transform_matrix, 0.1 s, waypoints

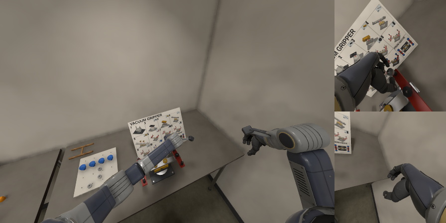R 393 -392 366, 0 0 -100, 92 -39 0, 44, tips 15 18 124, 24 76 125, 6 76 125, -10 40 66, -22 39 59. L 586 -74 134, 0 0 -100, -100 -9 0, 21, tips 17 -22 107, 17 -72 108, 6 -44 66, -10 -42 58, -22 -40 52. Base. Camera 120 -8 802, 79 -5 -61, -7 -100 0
right matrix: 0.390 0.921 0.001 0.393 0.921 -0.390 0.001 -0.392 0.001 0.000 -1.000 0.366; gripper: 0.044; thumb: 0.015 0.018 0.124; index: 0.024 0.076 0.125; middle: 0.006 0.076 0.125; ring: -0.010 0.040 0.066; little: -0.022 0.039 0.059
left matrix: 0.087 -0.996 0.000 0.586 -0.996 -0.087 -0.001 -0.074 0.001 0.000 -1.000 0.134; gripper: 0.021; thumb: 0.017 -0.022 0.107; index: 0.017 -0.072 0.108; middle: 0.006 -0.044 0.066; ring: -0.010 -0.042 0.058; little: -0.022 -0.040 0.052
base: 0.000 0.000 0.000

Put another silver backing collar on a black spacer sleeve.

right matrix: 0.388 0.921 0.004 0.393 0.921 -0.388 0.000 -0.392 0.002 0.003 -1.000 0.366; gripper: 0.045; middle: 0.006 0.077 0.125; little: -0.021 0.039 0.059
left matrix: 0.087 -0.996 0.000 0.586 -0.996 -0.087 -0.002 -0.074 0.002 0.000 -1.000 0.135; gripper: 0.023; thumb: 0.017 -0.021 0.107; index: 0.017 -0.073 0.108; middle: 0.006 -0.044 0.072; ring: -0.010 -0.040 0.062; little: -0.022 -0.039 0.055
base: 0.000 0.000 0.001
